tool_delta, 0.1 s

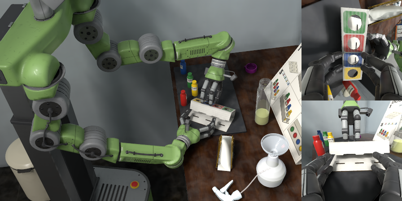R 64 1320 1212, 50 16 85, 86 0 -50, 100, tips 18 -58 146, 18 58 146, -18 58 147, -18 -58 147. L 110 1290 1290, -29 80 -52, -39 -60 -70, 44, tips 18 29 147, 18 -30 147, -18 -30 147, -18 31 146. Base. Camera 1358, -8 70 71, 99 11 0

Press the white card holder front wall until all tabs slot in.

R486497501500498500501t500500500i500500500m500500501r500504501 L501504506510499501499t500500500i500501500m500502500r500499501 B500500500
